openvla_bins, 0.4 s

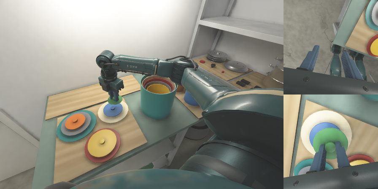R -142 17 596, 0 74 67, 86 35 -38, 22. L -449 128 224, 0 74 67, 82 -38 42, 50. Base. Head -35 42. Camera 527, 0 -74 -67

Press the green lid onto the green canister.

176 77 94 128 134 133 0 128 128 128 128 128 128 117 128 128 128 128 128
